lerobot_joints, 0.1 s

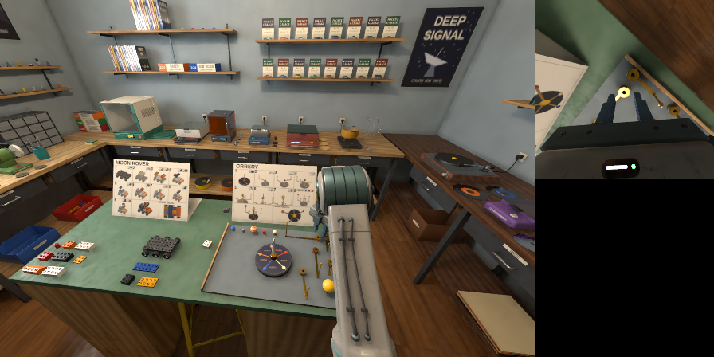R joints -6 43 -15 89 13 50 35, 629 -44 66, -1 0 -100, -75 -66 1, 33. Torso joints 524. Base. Camera 13 155 717, 85 5 -53, 5 -100 0
{"j1.pos": -5.8, "j2.pos": 43.0, "j3.pos": -15.1, "j4.pos": 88.9, "j5.pos": 13.2, "j6.pos": 50.1, "j7.pos": 35.0, "grip.pos": 30, "t1.pos": 523.5, "forward.pos": 0.0, "left.pos": 0.0, "turn_left.pos": 0.0}

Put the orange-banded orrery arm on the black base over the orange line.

{"j1.pos": -5.8, "j2.pos": 43.6, "j3.pos": -15.0, "j4.pos": 89.0, "j5.pos": 13.4, "j6.pos": 49.5, "j7.pos": 35.0, "grip.pos": 30, "t1.pos": 523.5, "forward.pos": 0.1, "left.pos": 0.0, "turn_left.pos": 0.0}
